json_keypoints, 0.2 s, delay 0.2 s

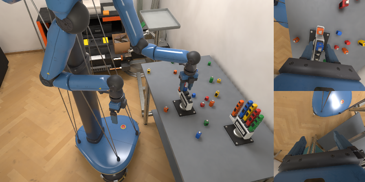R 210 -205 952, 0 0 -100, 0 100 0, 94. L 526 107 937, 0 0 -100, 88 48 0, 42. Base. Camera 474 -779 1770, -19 67 -72, 96 28 1
{"right": {"points": [209.5, -205.5, 1072.3, 209.6, -262.5, 952.3, 209.5, -148.5, 952.3]}, "left": {"points": [525.8, 106.9, 1056.5, 553.3, 121.9, 936.6, 498.6, 92.0, 936.5]}, "base": [0.0, 0.0, 0.000]}

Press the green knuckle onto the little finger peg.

{"right": {"points": [209.6, -205.2, 1072.1, 209.6, -262.3, 952.2, 209.6, -148.3, 952.1]}, "left": {"points": [518.9, 121.1, 1066.2, 546.4, 135.8, 946.2, 491.7, 105.9, 946.2]}, "base": [0.1, 0.0, 0.000]}
